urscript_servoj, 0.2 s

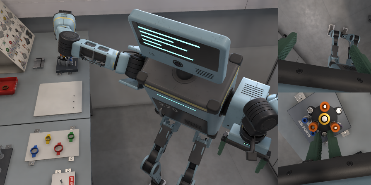R joints 148 65 71 72 83 97 17, -3 -785 85, 20 3 -98, 40 -91 5, 14. L joints 31 128 30 129 -43 85 -133, 319 292 244, 0 0 -100, 0 -100 0, 110. Torso joints 367. Base. Camera 909 260 951, -65 -38 -66, -53 85 3
servoj([2.5811, 1.1419, 1.2462, 1.2506, 1.4545, 1.6895, 0.3053]) # right
rq_move(223) # right
servoj([0.5341, 2.2370, 0.5159, 2.2542, -0.7483, 1.4885, -2.3157]) # left
rq_move(0) # left
set_torso([0.367])
set_base([0.000, 0.000, 0.0000])

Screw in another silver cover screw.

servoj([2.5915, 1.1447, 1.2415, 1.2405, 1.4510, 1.6885, 0.0428]) # right
rq_move(255) # right
servoj([0.5350, 2.2362, 0.5156, 2.2547, -0.7484, 1.4889, -2.3156]) # left
